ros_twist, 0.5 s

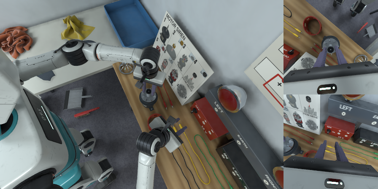R 553 -273 155, 71 -1 -71, -1 -100 0, 36. L 548 -51 144, 0 0 -100, -54 84 0, 35. Camera 315 -327 865, 24 35 -90, 80 -60 -2

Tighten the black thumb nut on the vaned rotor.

right_twist: {linear: {x: 0.000, y: 0.000, z: 0.000}, angular: {x: 0.00, y: 0.00, z: 0.00}}
right_gripper: {position: 0.036}
left_twist: {linear: {x: 0.000, y: -0.001, z: 0.001}, angular: {x: 0.02, y: 0.00, z: 1.96}}
left_gripper: {position: 0.035}
